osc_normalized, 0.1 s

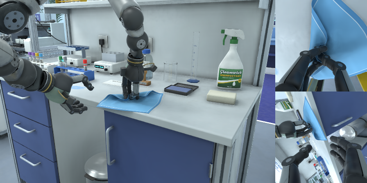R 289 343 925, 2 86 -51, -26 -49 -83, 50, tips 0 -35 145, 23 33 146, 0 33 146, -23 33 146. L 341 541 878, -22 14 -97, 81 -52 -26, 0, tips 0 0 143, 23 7 143, 0 -14 150, -23 4 144. Camera 847 -145 1176, -54 78 -31, 82 57 0

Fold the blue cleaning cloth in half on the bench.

[-0.044, 0.060, -0.038, 0.035, -0.093, 0.060, 0.21, 0.000, 0.000, 0.000, 0.000, 0.000, 0.000, 0.000, 0.000, 0.000, 0.000, 0.000, 0.000, -0.012, -0.004, 0.000, 0.000, -0.001, -0.066, 1.00, 0.000, 0.000, 0.000, 0.000, 0.000, 0.000, 0.000, 0.000, 0.000, 0.000, 0.000, 0.000]
